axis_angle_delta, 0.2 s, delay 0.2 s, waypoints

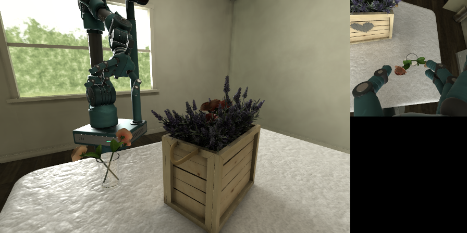R 340 335 304, 62 32 -72, 69 -67 29, 69, tips 0 -45 144, 35 102 129, 12 43 146, -12 43 146, -35 103 129. Camera 877 665 361, -93 -25 -25, -26 97 -1

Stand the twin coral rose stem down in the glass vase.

done
